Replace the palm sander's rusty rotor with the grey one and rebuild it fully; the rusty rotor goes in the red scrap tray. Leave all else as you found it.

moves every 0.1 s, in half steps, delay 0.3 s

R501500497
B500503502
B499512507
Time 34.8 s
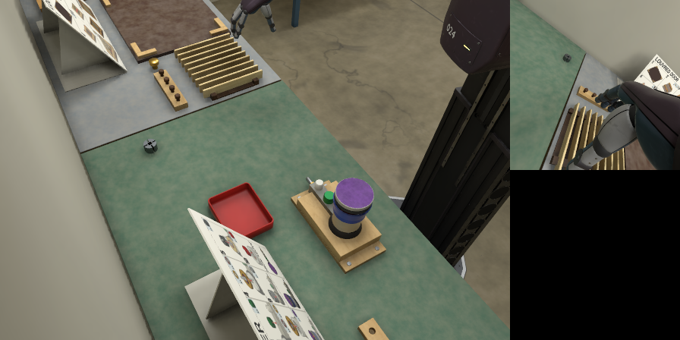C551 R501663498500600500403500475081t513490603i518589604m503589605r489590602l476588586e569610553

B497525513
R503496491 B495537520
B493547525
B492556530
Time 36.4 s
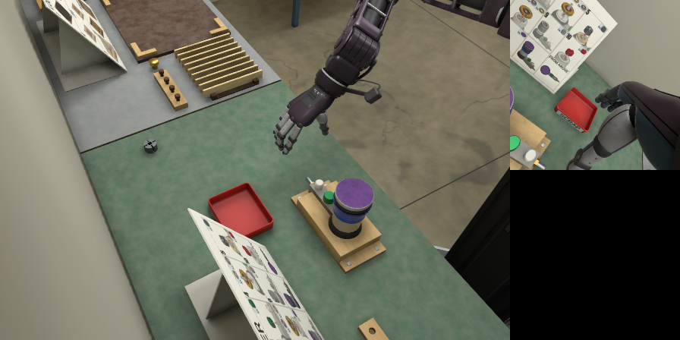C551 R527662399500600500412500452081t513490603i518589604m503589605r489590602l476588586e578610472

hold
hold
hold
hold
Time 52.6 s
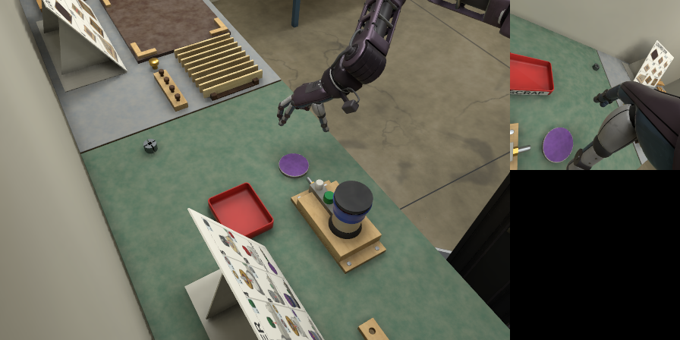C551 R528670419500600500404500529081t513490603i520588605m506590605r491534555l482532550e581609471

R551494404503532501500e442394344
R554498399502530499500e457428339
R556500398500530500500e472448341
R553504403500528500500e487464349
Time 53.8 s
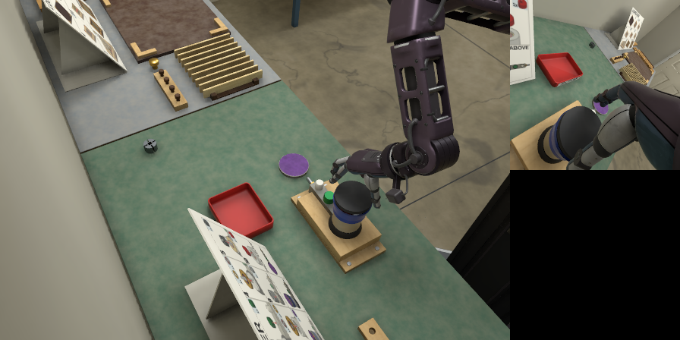C551 R550672376500600500425500567081t513490603i520588605m506590605r491534555l482532550e564582408

R502504499
R502516499
R502528499
R501530497501498502500
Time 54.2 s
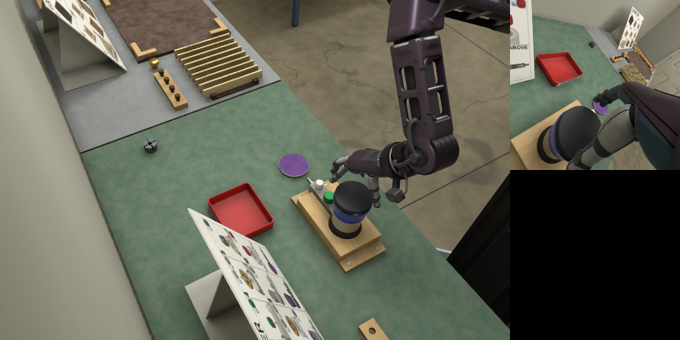C551 R550672376501600500425500567081t513490603i520588605m506590605r491534555l482532550e563582408

R501522497
R504510499
hold
hold
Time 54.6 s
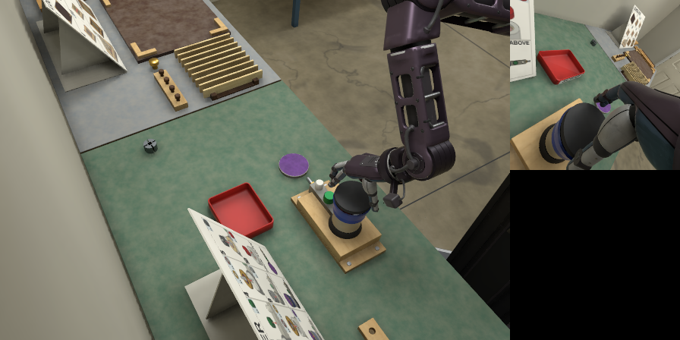C551 R550677376500600500425500566081t513490603i520588605m506590605r491534555l482532550e562586406

Rt500505501i500495500m500494500
Ri500495500
Rt500505501i500497500m500495500
Rt500506500i500505498m500495500
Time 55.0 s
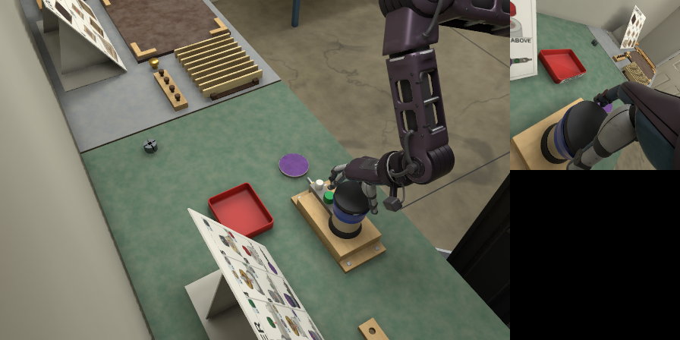C551 R550678376500600500425500566081t513490603i520587605m506590605r491534555l482532550e562586406

R504500499t500501500m500495500
Rm500495500
Rt500504501i500502499m500499500
Rt500517501i500496501m500493500r500500499l500501499
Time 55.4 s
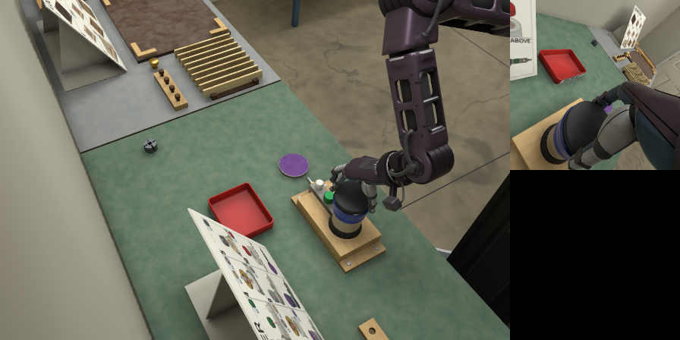C551 R550678377500600500425500566075t513495604i520582606m506583605r491534555l482532550e562586406

Rt501529500i499490502m500487500r500500497l501500498
Rt501534498i499488502m500483499l501500498
Ri499488502l501500498
Ri499487502r500500498l501500498
Ri499488502r500500498l501500498
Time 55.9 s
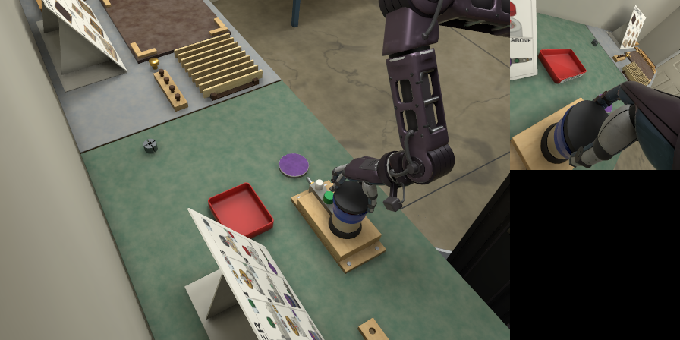C551 R550678376500600500425500566071t513498605i520582606m505581605r491534554l482533549e562586406

Rr500500498l500500498
R502500499500498500500
R502500499500492500500r500500498l500500498
R502500499500480500500
R502500499499468498500
R501500497499454498500t498533498r500501499l500501499
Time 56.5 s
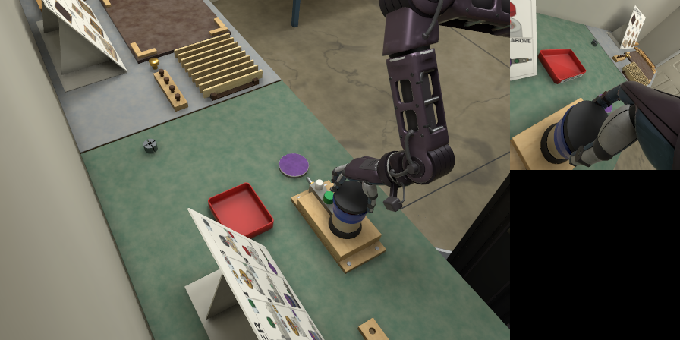C551 R550678376500600500425499566070t513498605i520581607m505580605r492534550l482533546e562586406

R501500497500436500500t494533498r500501499
R501500497500410500500t491533498i502488502r500501499e494510580
R501500497499390498500t490533497r500501499l500501499e495526621
R502500499497380499500e503538648
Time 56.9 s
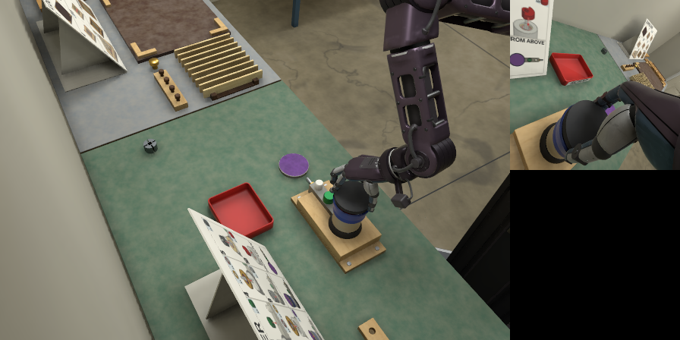C551 R550678377500600500414500551070t519498605i518581607m504579605r492534549l482533544e562585409

R503502501497380499500
R503502501500378500500t501533498i499490501r499501499l500501500
R502502499500384500500
R501502502500402500500t503533498
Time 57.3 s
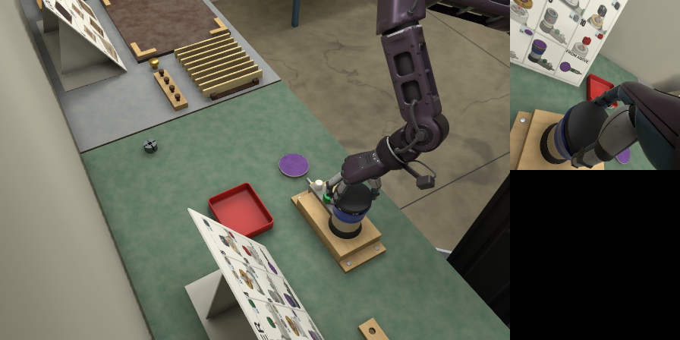C551 R550678376500600500401500489070t510498604i521581607m506580605r492535548l482534543e562588427

R499502503499420498500
R498504501501432497500
R497504499501440497500
R497504499499446498500
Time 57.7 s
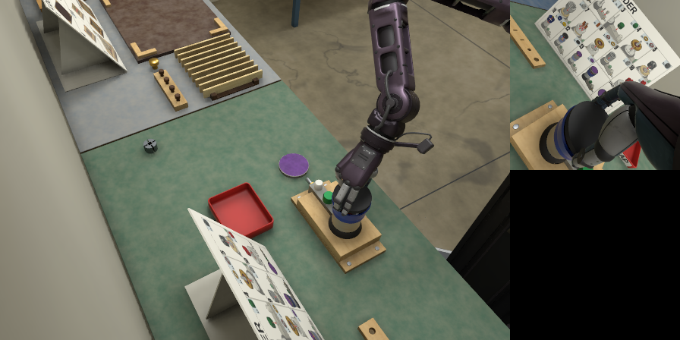C551 R550678376500600500440500420070t511498604i521581607m506580605r491536547l481535543e567594450

R497504499500452500500e497506499
R497504499502456499500
R499504498502456499500t501533498i498489502e500542515
R499504498501446497500
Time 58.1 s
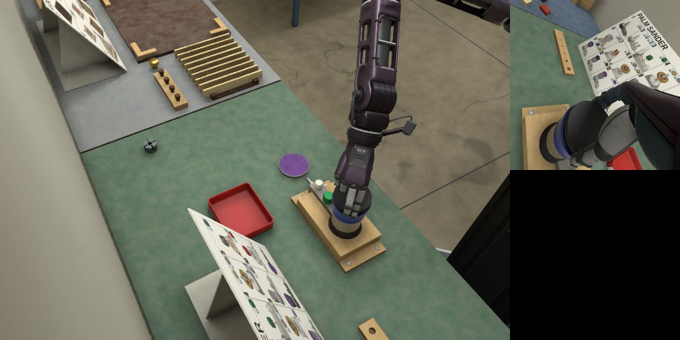C551 R550678377500600499476499403070t512498604i521581607m506580605r491536547l481535543e568595451

R497504499501426497500
R499504498501408497500
R501504496501394497500
R501504496501384497500e466524421
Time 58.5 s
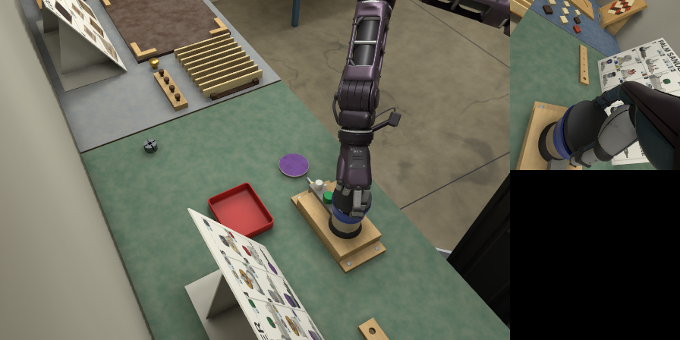C551 R550678377499600500508500400070t514498605i520581607m506580605r491536547l481535543e567603453

R498502494502380499500
R498502494502386499500
R500502494502424499500
R501502496502466499500
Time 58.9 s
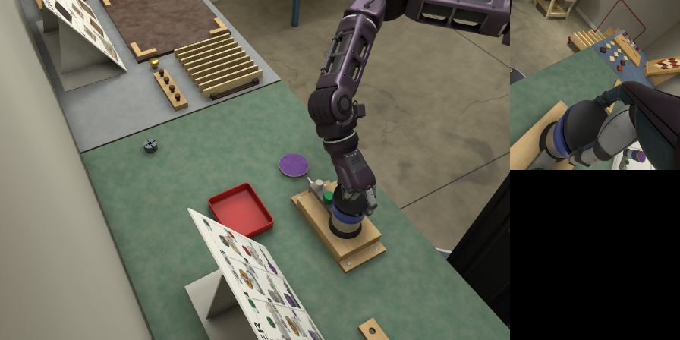C551 R550678377500600499571500430070t514498605i520581607m505580605r491536547l481535543e562609441

Rt497533498
hold
hold
Rt498516501i500494501m500491500
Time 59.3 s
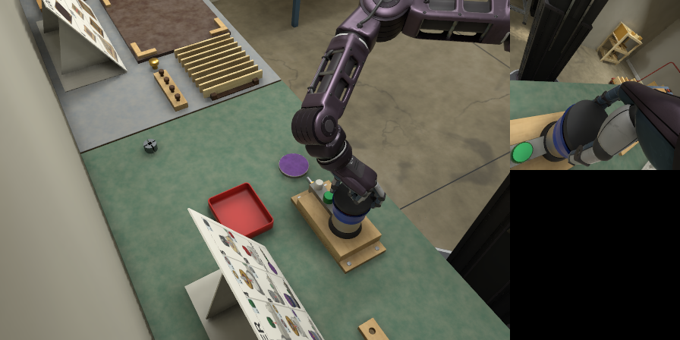C551 R550678377500600499594500466070t515498605i520582607m506580605r491536547l481535543e560610433

Rt501500500i500499500m500499500
Rt500498500i500501500m500502500
R501502496500502500500t500497500m500504500
R501502496500504500500t499494499i499503499m500509500r500500501l500500501
R501500496502510499500t498494499i499504499m500507500r501497503l501498504e501494504
R501498497502546499500i499505498r500498505l500499503
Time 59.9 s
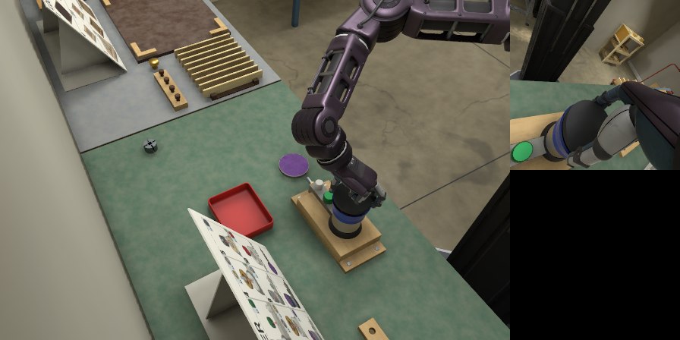C551 R550678377500600500594500467073t516496604i521582606m506582605r491536547l481535543e560610433

R501498497501586502500i499506498r500499503l501498504e518488568
R503498501500612500500t499500500i499505498r500500502l500499503
R505498503498618501500i500503499r500500502l501499503
R504498501498614501500i501500500
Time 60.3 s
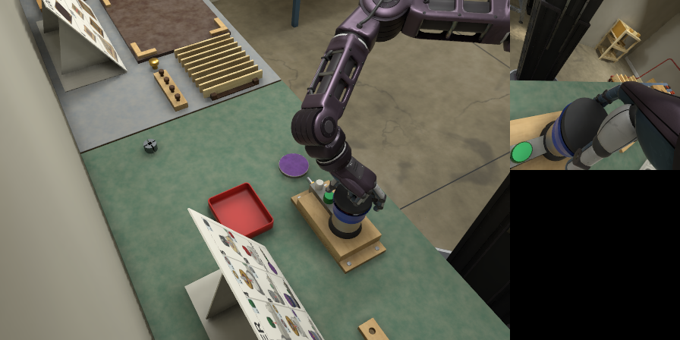C551 R550678376500600500591500458081t514489603i520586605m506590605r492534550l482534546e560610434

R503498497498608501500r500500502
R503498495498592501500r500500502l500500501e516444524
R503498497498574501500
R504496499499562498500e505462503
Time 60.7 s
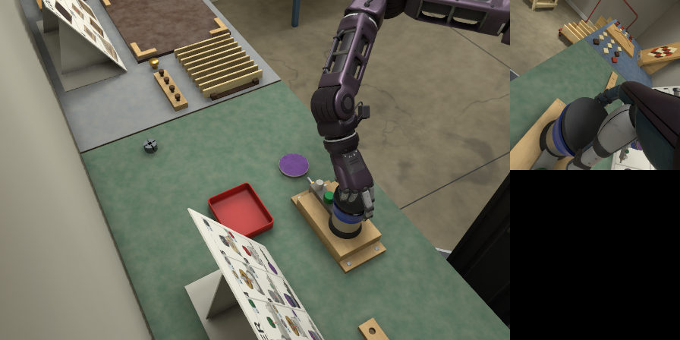C551 R550678377500600501538501407081t513489603i520590604m506590605r491534553l482533549e566607450

R506498498499556498500r500500501e508508518
R506502498499564498500e512552532
R502502499500580500500e512574532
R497498499501594502500
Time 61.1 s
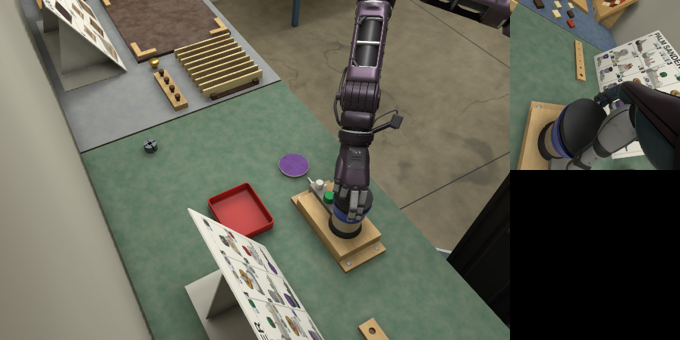C551 R550678376501600500482501402081t513489603i520589604m506590605r492534555l482533550e568599454

R497496499499608504500
R499496496499612504500e475524454
R501498496499604503500
R501498496501592502500e465496423
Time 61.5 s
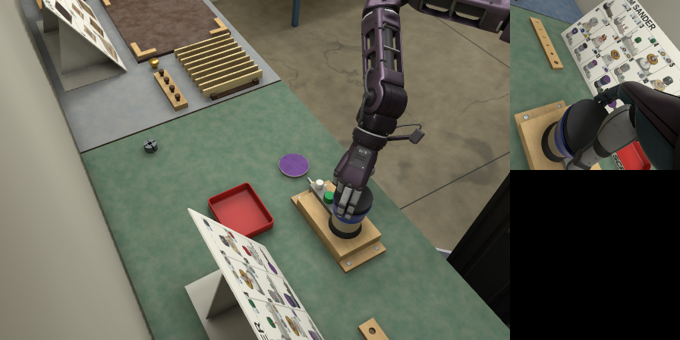C551 R550678377502600501441502419081t513489603i520589604m506590605r492533555l482533550e570609457

R504504494500584500500
R503502497502590499500e463400365
R500498500502600499500t500504501i500495501m500495500e478370333
R495494504505610503500i500493501e495386340
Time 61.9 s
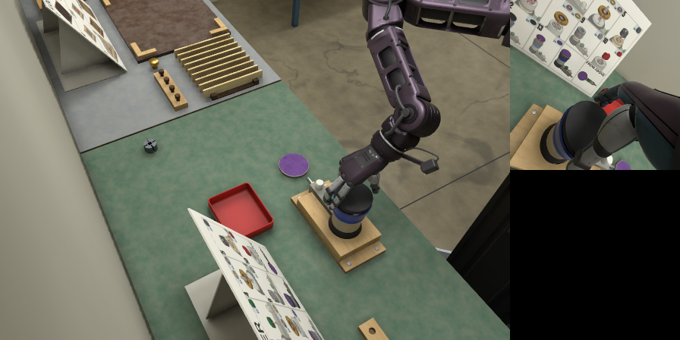C551 R550678376501600499403500474081t513489603i520589604m506590605r492533555l482533550e565612447

R497494503505612503500i500494501m500495500e508430367
R499496503504578501500t500504501i500498500m499500500e510462415
R501496502502534499500t500507501i499498500m500498500e509474457
R501496502502470499500t500513502i499495501m500495500r500500498l500500498
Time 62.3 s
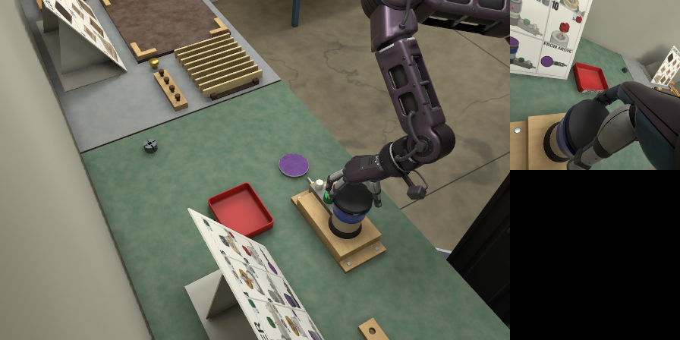C551 R550678376500600499410501544079t513493604i520583605m506585605r492533555l482533550e560591415

R503498501500420500500t500519501i499492501m500491500l501500498e505474534
R503498501500390500500t499518501i500491501m500492500r500500497e502486571
R504500501500382500500t499519501i500491501m500491500l501501498e500508605
R503500501500382500500i500491501r500500498e505528633
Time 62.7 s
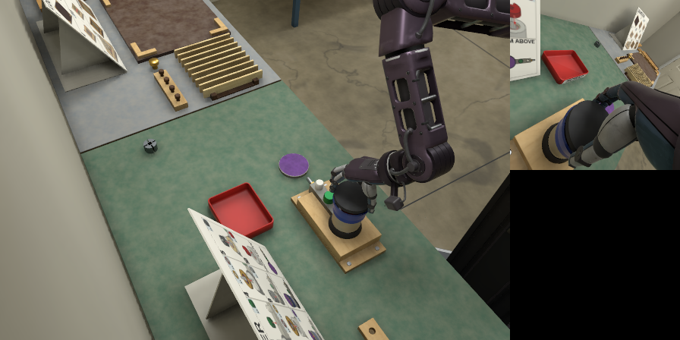C551 R550678376500600500416500554072t514498605i520581606m505583605r492533554l482533549e561587412

R503500501501380502500r500500498l500500498e515536640
R501500502501382502500r500500498l500500498
R500500500501382502500
R498500501500398500500t498518500m500492500r500500498l500500498
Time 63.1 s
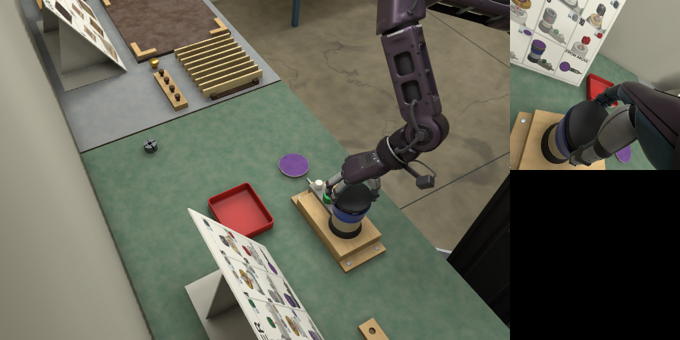C551 R550678376501600500401501490070t514498605i520581606m505582605r492534552l483533547e562588427

R498500501500416500500
R497500499499430498500
R499500498499436498500t497514501i499493501m500494500r500501499l500501499
R497500499500444500500t497511501i499495501m500495501r500501499
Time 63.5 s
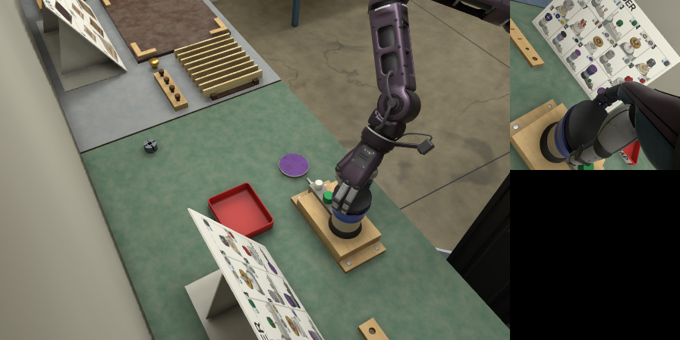C551 R551678377500600501434501425070t514499605i520580606m505582605r492533550l482533545e566593447

R497500499500450500500t497509501i500496501m500496501e498508501
R497500497501452502500i500495501r500501499l500501499
R499502496500452500500t497513501i500493501m500493500e501542516
R499502496500444500500t497518501i499491501m500491500e502564518
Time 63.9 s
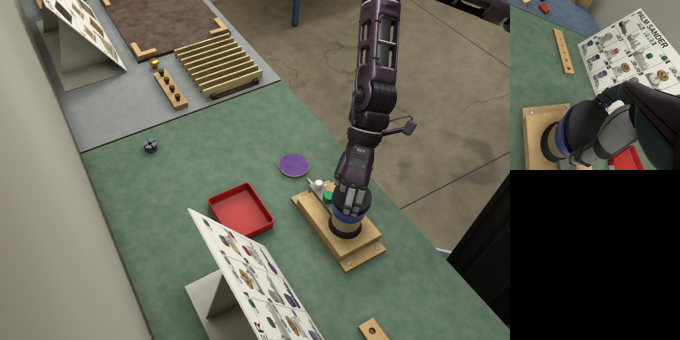C551 R551678377501600500471501404071t514498605i520581606m505583605r492534548l482534544e568594451

R499502498499424498500m500492500r499501499e496578506
R499502498499402498500
R499502496499386498500
R498502494500382500500t497517501r500501500
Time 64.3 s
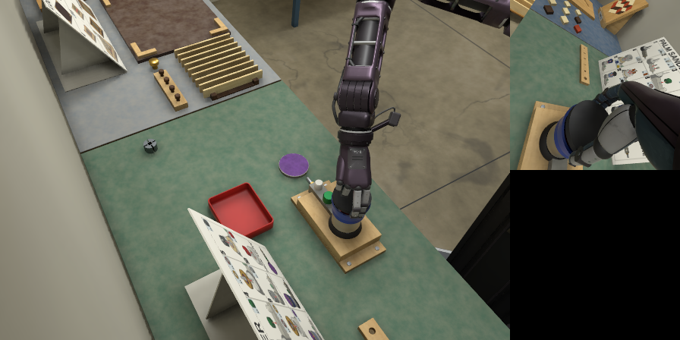C551 R550678377500600501503501400071t514498605i520580606m505582605r492535547l482535543e568601453

R498500494500380500500e465512404
R500500494500390500500t498512501i500494501m500495500e472492406
R500500494500430500500t499503500i500498500m500498500r500499500
R501500496502480499500t500499500i500501500m500501500
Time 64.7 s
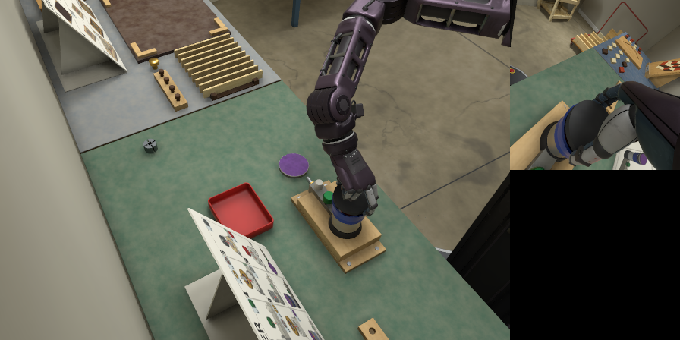C551 R550678377500600500565500424070t514498605i520580606m505582605r491536547l481535543e564610445

R501500497502540499500t499497500i499503500m500504500
R501500497501586502500t498496499i499505499m500506500e518490568
R502498499501612502500t498494499i499506499m500506500r500498502l500499501
R503498501498618501500r500499505l501498505
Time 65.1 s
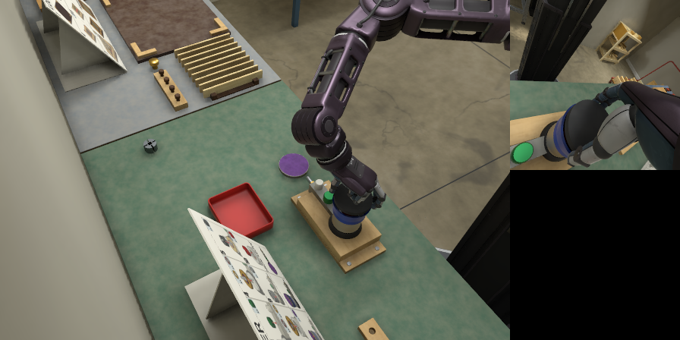C551 R550678377500600500593500464073t515497605i521581605m505583605r491535547l481535543e560610433

R502498499498614501500l500499503
R502498499498608501500r500500503l500499502e527460550
R503496497498592501500r500500502l501499502
R503496497498572501500
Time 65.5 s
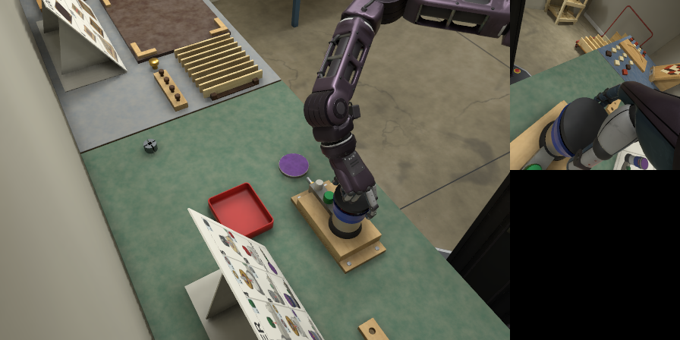C551 R550678377500600501545501411081t513490603i520589604m505589605r491534550l482533545e566607450

R505498496500560500500r500500502l501499502e506472504
R506500498499556498500r500500502e508512518
R506500498499566498500l500500501e512554532
R502500499500582500500r500500501
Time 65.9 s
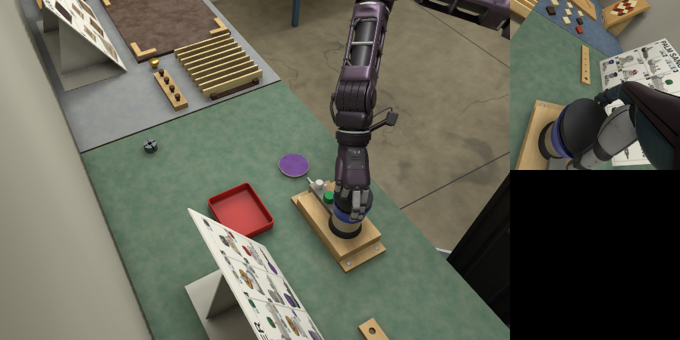C551 R550678377500600500495500400081t513489603i520589604m505590605r492534553l482532548e568599453

R497498499501598502500r500500501
R497496497499608504500l500501501
R498496494499610504500
R499498496499602503500
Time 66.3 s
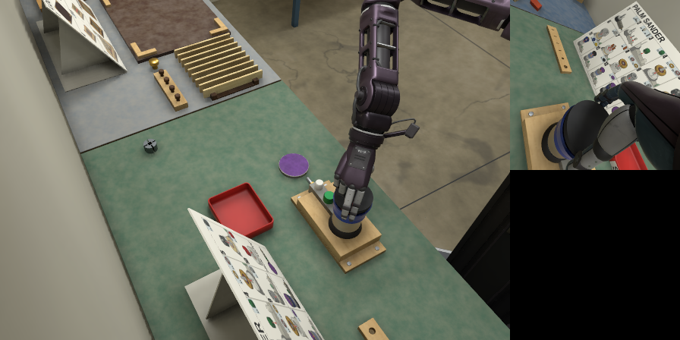C551 R551678377502600501447502415081t513489603i520589604m505590605r492534555l482532549e569607457

R501500496500592500500e467500422
R503502497500590500500
R503500497502594499500e464386350
R500498500503602501500e480374334
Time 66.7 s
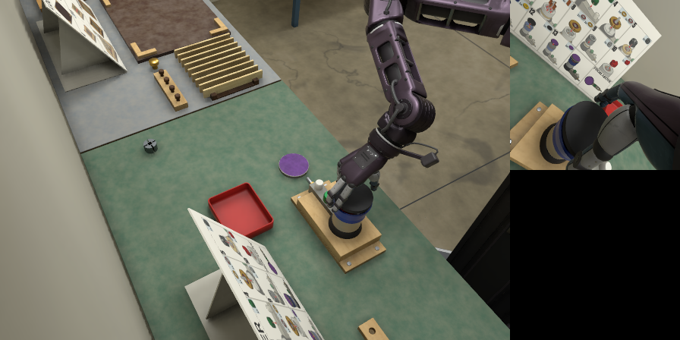C551 R550678376500600499405500469081t513489603i520589604m505590605r492534555l482533550e564612447

R495494504505612503500e499396345
R497494503505608503500e509442377
R499496503504572501500
R501498502502534499500
